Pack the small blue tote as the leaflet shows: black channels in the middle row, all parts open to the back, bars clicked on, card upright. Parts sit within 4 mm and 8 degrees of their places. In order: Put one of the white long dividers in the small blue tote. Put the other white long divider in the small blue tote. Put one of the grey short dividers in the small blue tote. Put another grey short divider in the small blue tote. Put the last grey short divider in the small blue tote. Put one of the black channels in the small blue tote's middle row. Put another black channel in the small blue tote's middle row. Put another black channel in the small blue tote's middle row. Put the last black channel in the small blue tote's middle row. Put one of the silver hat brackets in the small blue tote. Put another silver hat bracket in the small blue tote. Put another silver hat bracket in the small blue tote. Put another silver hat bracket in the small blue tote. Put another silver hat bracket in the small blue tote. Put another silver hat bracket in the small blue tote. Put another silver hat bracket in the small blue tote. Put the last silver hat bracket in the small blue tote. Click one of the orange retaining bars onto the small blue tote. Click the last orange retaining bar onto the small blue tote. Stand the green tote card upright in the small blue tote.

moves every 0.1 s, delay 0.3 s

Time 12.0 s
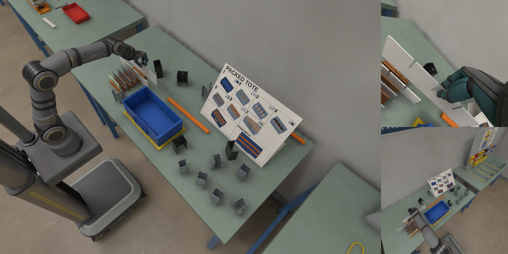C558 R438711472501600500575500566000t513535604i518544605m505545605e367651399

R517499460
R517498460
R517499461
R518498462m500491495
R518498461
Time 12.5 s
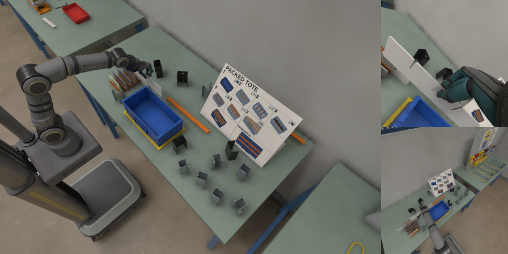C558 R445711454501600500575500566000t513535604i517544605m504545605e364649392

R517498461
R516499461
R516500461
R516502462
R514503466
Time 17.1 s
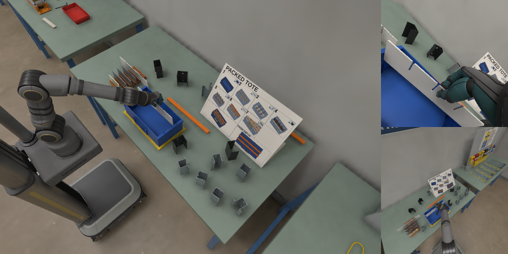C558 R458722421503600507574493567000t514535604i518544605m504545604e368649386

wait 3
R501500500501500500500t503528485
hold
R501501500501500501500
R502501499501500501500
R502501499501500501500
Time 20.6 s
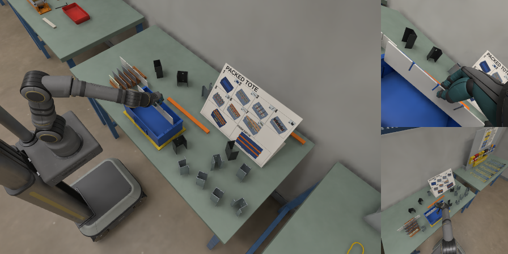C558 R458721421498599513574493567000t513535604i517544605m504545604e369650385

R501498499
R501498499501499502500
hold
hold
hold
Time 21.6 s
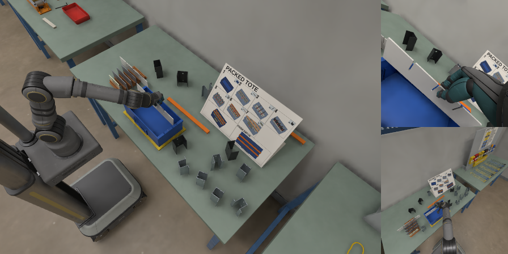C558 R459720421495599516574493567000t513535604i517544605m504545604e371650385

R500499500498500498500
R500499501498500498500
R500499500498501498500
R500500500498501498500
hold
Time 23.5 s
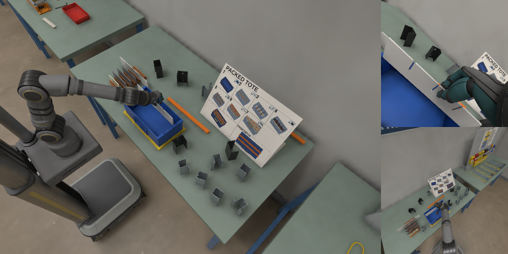C558 R458720420502599510575492566000t513535604i517544605m504545604e367649386

R500504499
R500504500
R500504501
R500503501
hold
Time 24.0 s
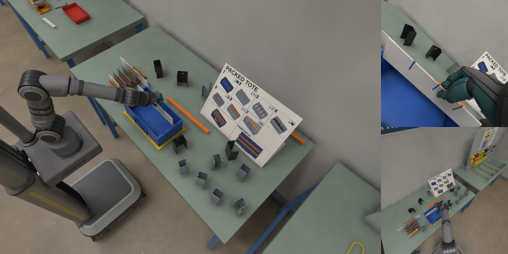C558 R458721420502600510575492566000t513535604i517544605m504545604e368649386

R501501500
Rt504527486i498479488m500492496
hold
hold
R500500500i498480489
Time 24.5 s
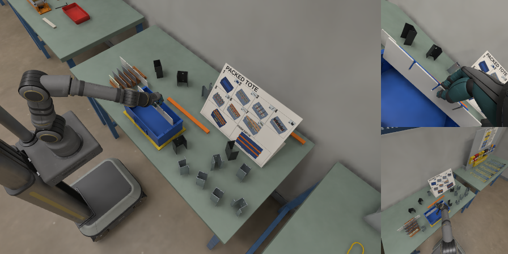C558 R458722420502600510575492566000t513535604i517544605m504545604e368649386

hold
R500502500499500500500
R500503500
R500504500
R501504500
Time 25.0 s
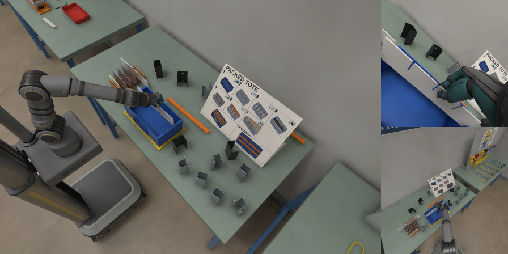C558 R458722420502600510575492566000t513535604i518544605m504545604e368649386

R501504500
R501505500
R500505500
R500505500
R500504500500499500500
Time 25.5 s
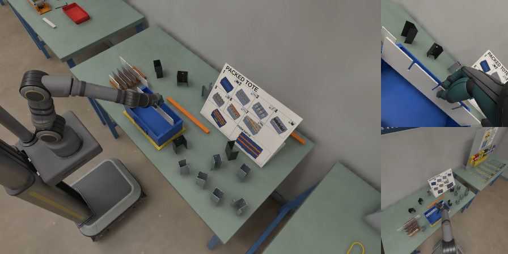C558 R458724420502600509575493566000t513535604i518544605m504545604e369649386

R500504500
R500503500
R500503500
hold
hold
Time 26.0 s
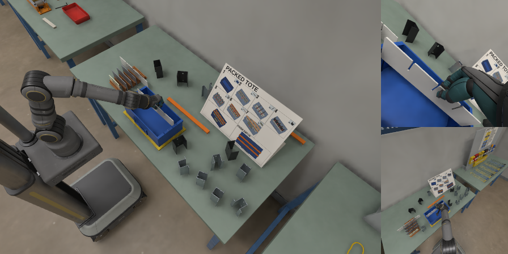C558 R458726420502600509574493566000t513535604i518544605m504545604e370650386

hold
R501499500
hold
R501498500
R501498500
R500497500
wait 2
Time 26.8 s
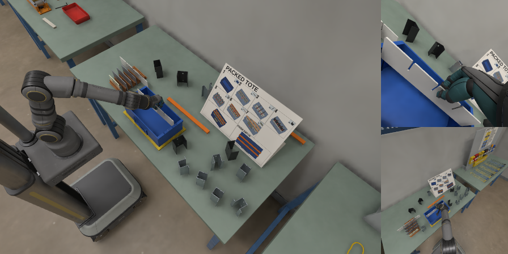C558 R458727420502600509574493566000t513535604i518544605m504545604e370650386

hold
R501500500500501500500
hold
hold
R500500500499501500500
R501500500499502500500
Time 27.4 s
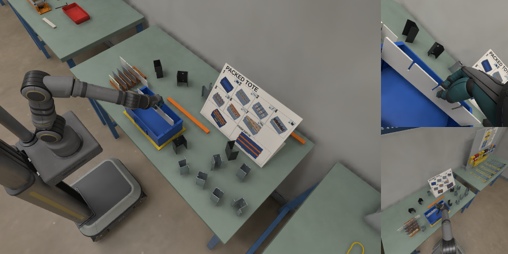C558 R458726420502600509575493566000t513535604i518544605m504545604e370650386

hold
R501500501500502500500
hold
hold
hold
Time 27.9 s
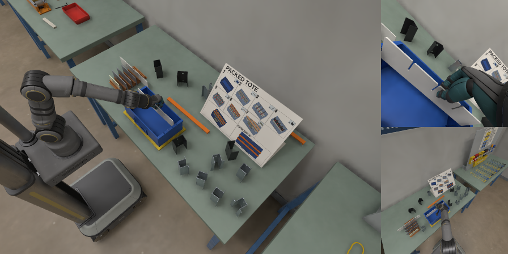C558 R458726420503600508576493565000t513535604i518544605m504545605e369650386

R500500500
R500501500
R500502500
R500503500t505528486i498480489
R501504500
R501504501
R501504501
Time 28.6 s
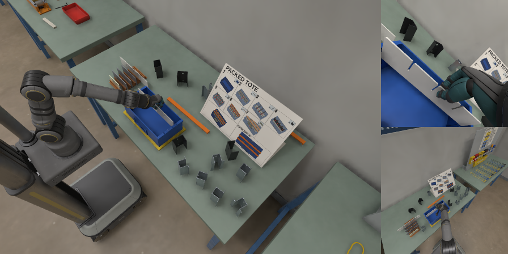C558 R458726420503600508577493564000t513535604i518544605m504545605e369650386

R500503500
R500503500
R500503500
R500503500
R500504500
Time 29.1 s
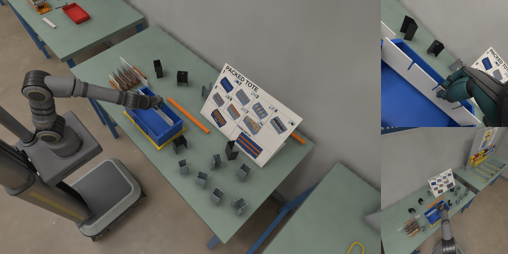C558 R458728421503600508577493564000t513535605i518544605m504545605e370650386

hold
R500503500
hold
hold
hold
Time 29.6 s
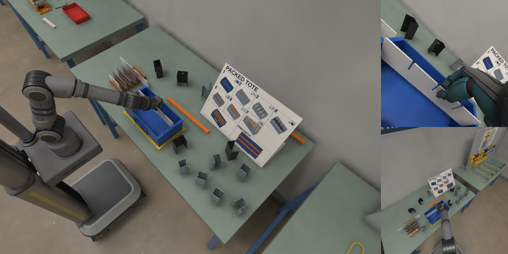C558 R458730421503600508577493564000t513535605i518544605m504545605e371650386

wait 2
R501500500
R501501500
R501502500
R500503500
R499504500
R499505500
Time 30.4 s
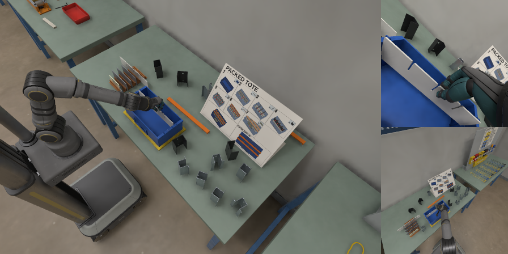C558 R458731420503600508577493564000t513535605i518544605m504545605e371650386

R500505500
R501506501
R502506501499500500500t505528485i497481489m499491495
R502506501
R502506500i497481490m500492496
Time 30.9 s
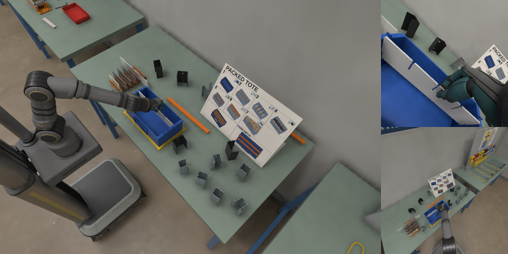C558 R458733420503600508577493564000t513535605i518544605m504545605e371650386

R501506499i497482490m501495498
R501507499
R501507500
R501506500
R501506500i497481490m501494497
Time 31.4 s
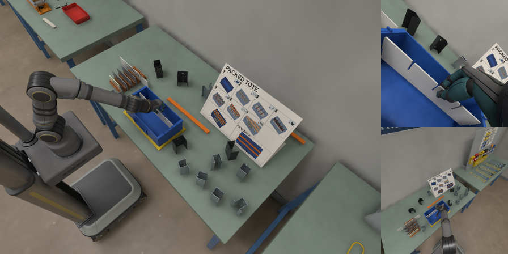C558 R459736420503600507577494564000t513535605i519544605m502545605e373651386

R501506499
R501506500
R501506500
R501506500
R501507500
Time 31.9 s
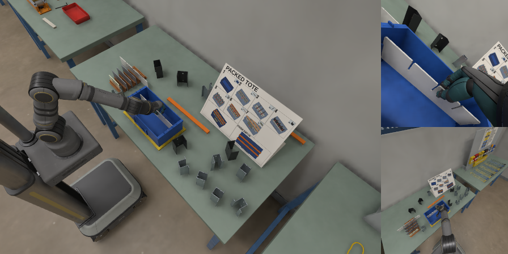C558 R459738420503600507577494564000t514535605i519544605m502546605e375652386

R501507500
R500507500m501493496
R500507500
R500506500
R500505500
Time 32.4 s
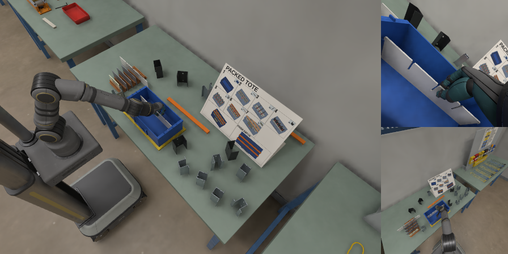C558 R459741420503600507577494564000t514535605i519544605m502546605e376652386

R500504500
R501500500
Rt503527486
hold
R500500500
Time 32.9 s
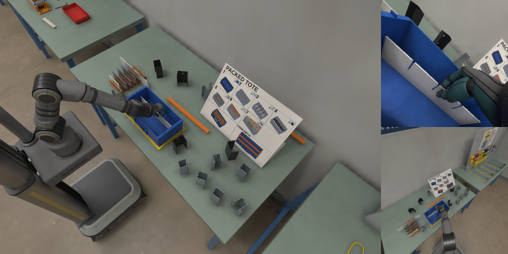C558 R459743420503600507577493564000t514535604i519544605m502546605e377653386

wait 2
Rt503523488i497484491m501494497
Rt501510496i499493497m501497499
Rt500499500i500501500m500501500
Rt500499500i500501500
Rt500499500i500502500m499502500
Rt500498500i500502500m500502500
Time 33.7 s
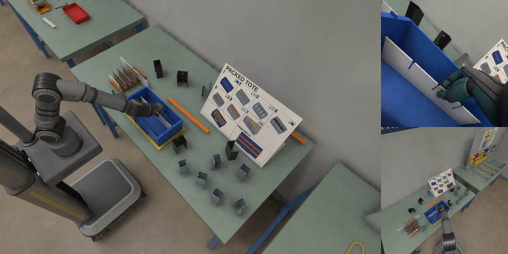C558 R458743420503600507577494564000t513535604i519544605m502546605e377653386

Rt500496500i500504500m500505500
Rt500494500i499505500m501505500
Rm501503500
Rt500497500i499502500m501500500
hold
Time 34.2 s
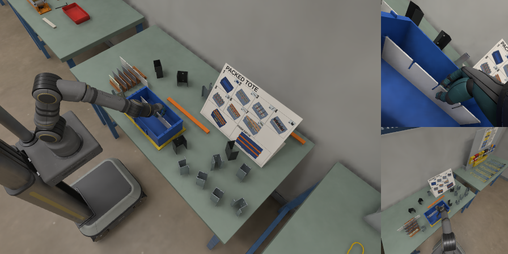C558 R459743420503600507577494564006t513531605i519549605m502550605e377653386

hold
R500498500
R500496500
R500493500
R501490500
R501488500
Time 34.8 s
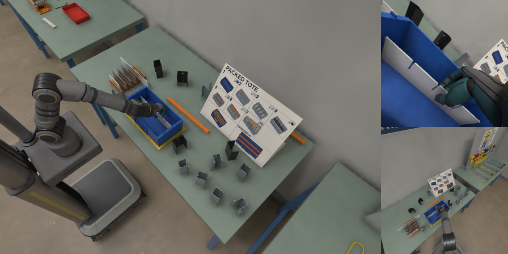C558 R459743420503600507577494564012t513527605i518552605m503551605e377653386

R501487501
R500487501
R500488500
hold
hold
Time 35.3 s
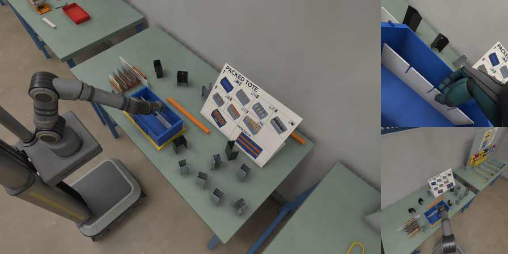C558 R459738420503600507577493564012t513527605i518552605m503551605e375652386

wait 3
R501497500
R501493500499500501500
R501487500498499501500
R501482501
R501476501497498501500
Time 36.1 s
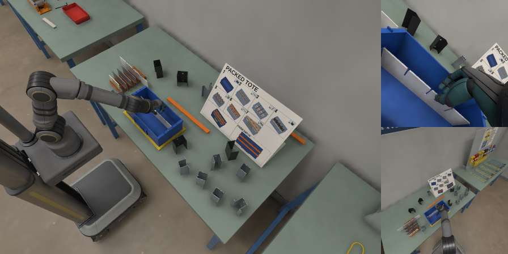C558 R459735420503600507577494564012t513527605i518552605m503551605e373651386

R500472502497498501500
R497471506496498501500
R494472511497499501500
R491478519497499501500
R488485527
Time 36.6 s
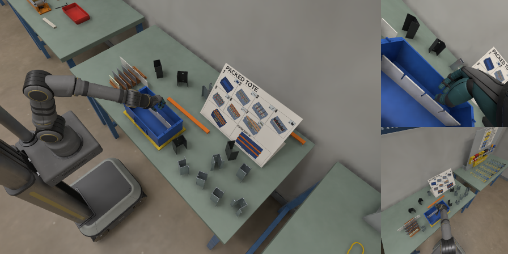C558 R459728420501600504576496565012t513527605i518552605m503551605e370650387

R484493533
R480498536
R479500538
R480500540
R481499540
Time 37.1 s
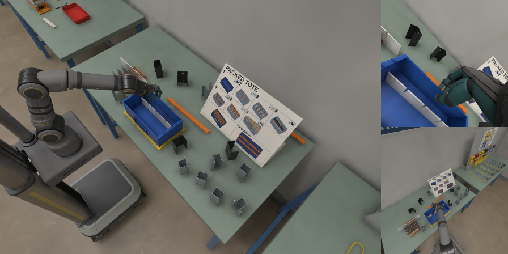C558 R454718429500600500575500567012t513527605i518552605m503551605e366649388

R480499540
R479498539
R479498537
R480498537
R481499537
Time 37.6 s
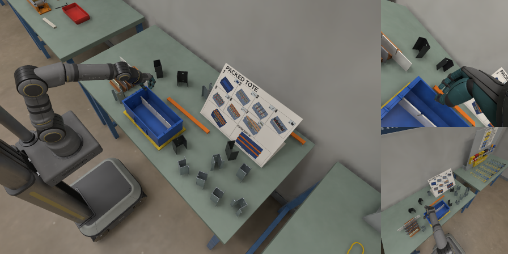C558 R446718445500600500575500567012t513527605i518552605m503551605e363648390

R482499539
R483499539
R483500539
R483501539
R483501538
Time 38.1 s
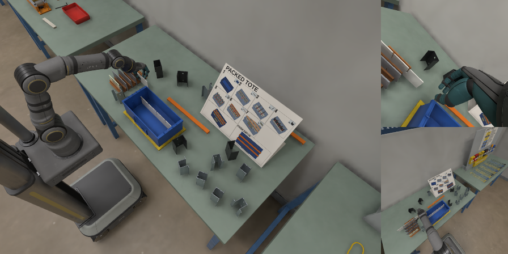C558 R436717463500600500575500567012t513527605i518552605m503551605e363649394

R482500538
R481500537
R480502536
R481505533
R484509529
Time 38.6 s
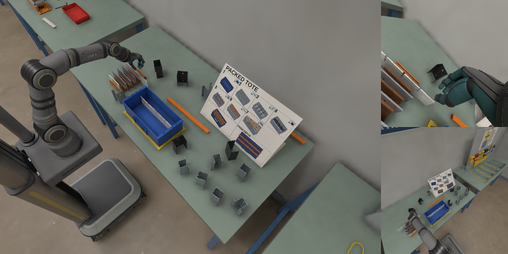C558 R429717481500600500575500567012t513527605i518552605m503551605e365651401

R488517522
R492525516
R496530508
R499530503
R501527499
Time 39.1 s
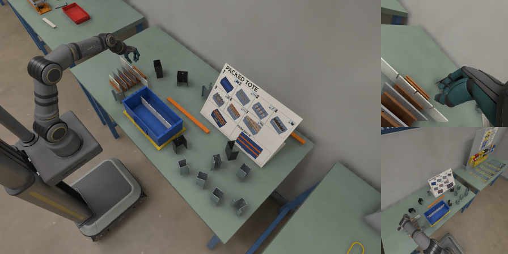C558 R421721495500600500575500567012t513527605i518552605m503551605e366654409

R501522499
R500515499
R501508499
R501503499
hold
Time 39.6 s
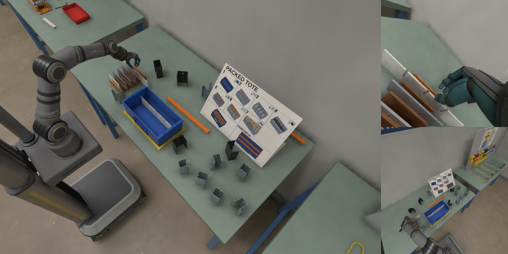C558 R420733497500600500575500567012t513527605i518552605m503551605e368657413

hold
hold
R501502500
R500503500
R500506500
R500508500
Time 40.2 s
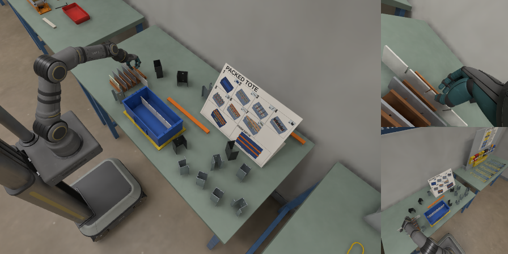C558 R420735497500600500574500567012t513527605i518552605m503551605e368657414

R500511500
R500513500
R500512500
R500511500
R500507500500499499500
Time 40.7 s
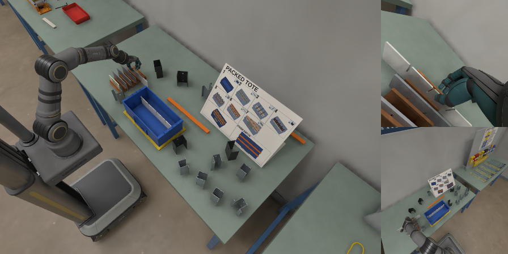C558 R420738497500600500575500567012t513527605i518552605m503551605e368658415

R500504500
hold
hold
hold
Rt500506500i500495500m500496501
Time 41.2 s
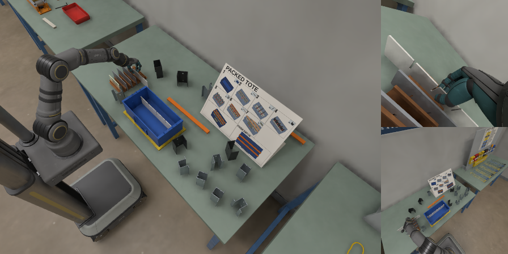C558 R420742497501600500574500567012t513527605i518552605m503551605e368659417

hold
Rt500506500i500495500m500495500
Rt500506500i500494500m500494500
Rt500505500i500495500m500494500
Rt501511496i499493497m500497498
Rt502522489i498487493m501494495
Rt504531482i498482489m501491493
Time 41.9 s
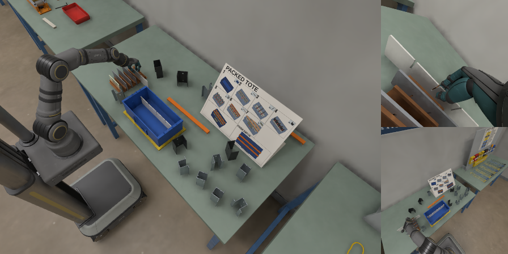C558 R420743497501600500574500567001t513533605i518546606m503546606e368659417

Rt504528484
Rt504528484i500481490m500489495
Rt504528485
R501498500
R501495499
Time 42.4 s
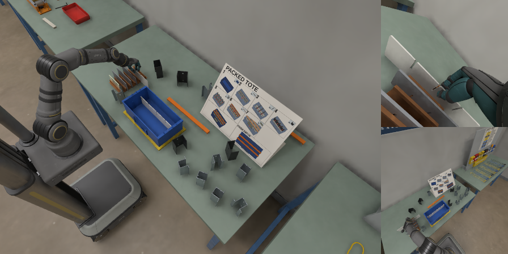C558 R420743497501600500574500567000t513536604i517545605m504545605e368659417

R501492499
R500490499
R500488500
R500486501
R500484501
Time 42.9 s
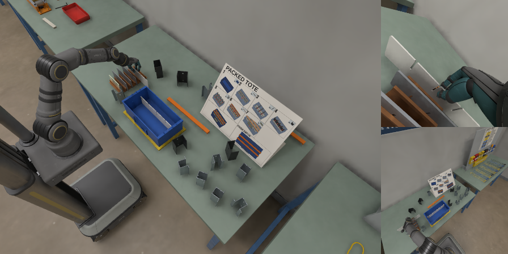C558 R420741497501600500574499567000t512535604i517544605m501545605e368659417

R500484501
R500485500
R500488499
hold
R501497499
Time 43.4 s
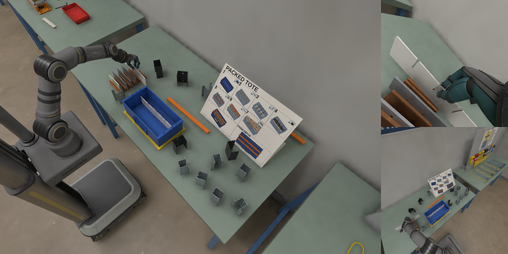C558 R419735498501600500574499567000t513535604i517545605m501544605e367657415

Rt503529484
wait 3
R501497500
R501494500
R502489500
R502485499
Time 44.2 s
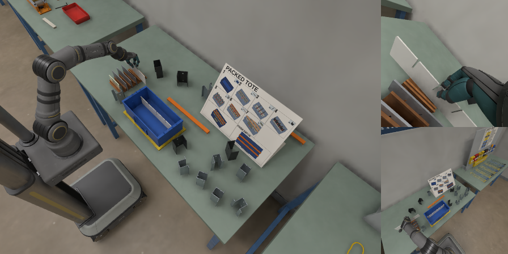C558 R419733497501600500574500567000t513535604i517545605m501544605e367657414

R501481499
R500478499
R500473500
R501469498t502529484m503490494
R502467495
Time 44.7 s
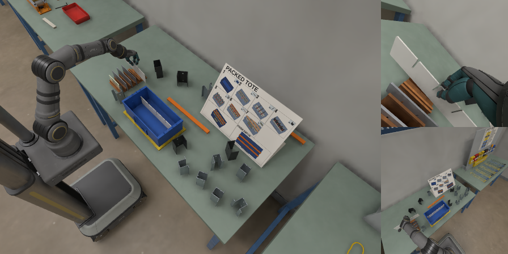C558 R420728497501600500574500567000t513535604i517545605m501544605e367656412

R504468491
R506473485
R509479478501500500500
R512487470
R514493465
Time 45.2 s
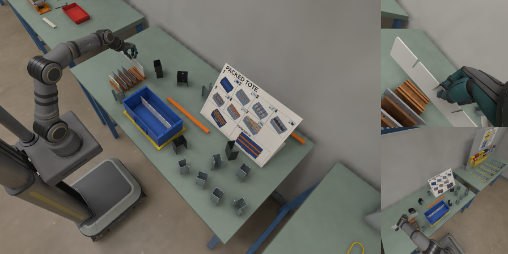C558 R420715496501600500574499567000t512535604i517545605m501544605e366654409

R515497461501501500500
R516499458
R516499457
R516500458501500500500
R514501459
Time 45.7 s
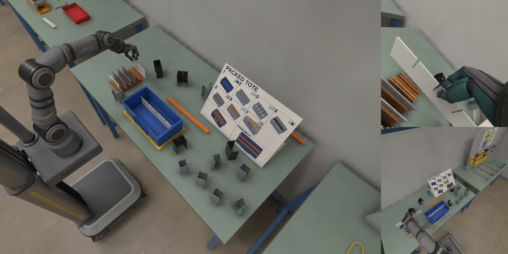C558 R425709484501600501574498567000t512535604i517545605m501544605e363650400

R514502460501500500500
R514501460
R516500460501500500500
R515499460t501529484
R514501459501500499500
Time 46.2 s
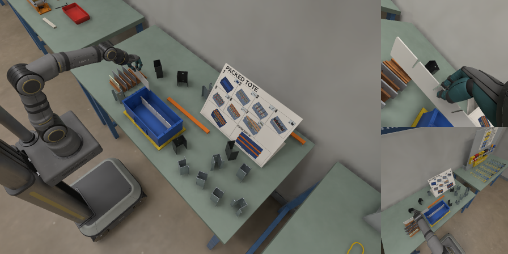C558 R431710465502600503574497567000t512535604i517545605m501544605e358648391

R514501459
R515501459
R516500459501500500500
R517499458
R516499458
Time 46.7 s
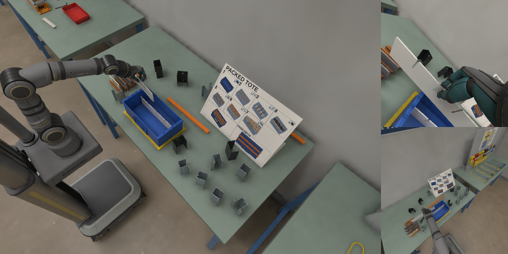C558 R437710447503600505574495567000t512535604i517545605m501544605e354647385

R515499459
R515499460501501500500
R515499461
R513501464501500500500
R511504468
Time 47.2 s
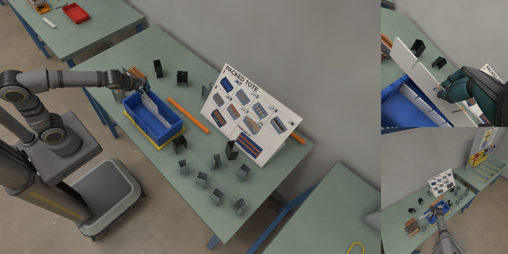C558 R444710429503600506574494567000t512535604i517545605m501544605e353647383

R508508477
R506512486
R503515494
R501515498
R500511499
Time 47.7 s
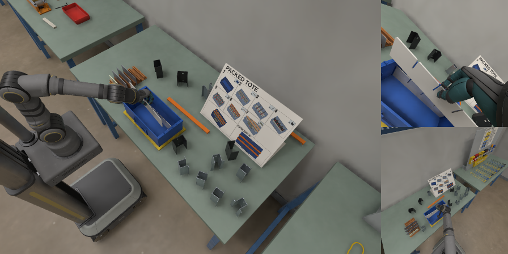C558 R449711414503600507574493567000t512535604i517545605m501544605e355647382

R500507500
hold
Rt501528484m503489493
hold
Rm502490494
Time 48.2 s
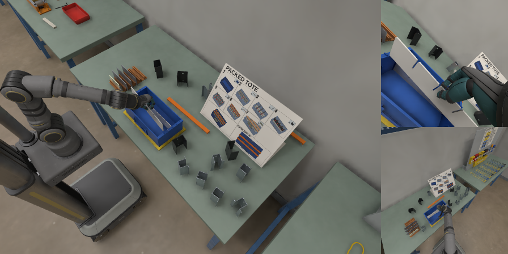C558 R449716412503600507574493567000t512535604i517545605m501544605e357647383

Rm499491496
R501500500501500500500
Rt501528485m500490495
R500502500m501488493
R500503500500499500500
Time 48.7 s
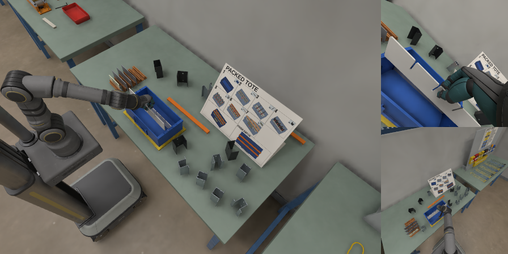C558 R449717412503600507574493566000t512535604i517544605m504545605e357647383

R500503501
R501503501499498499500
R501504501
Rt503528485i499482491
R500502500500499500500
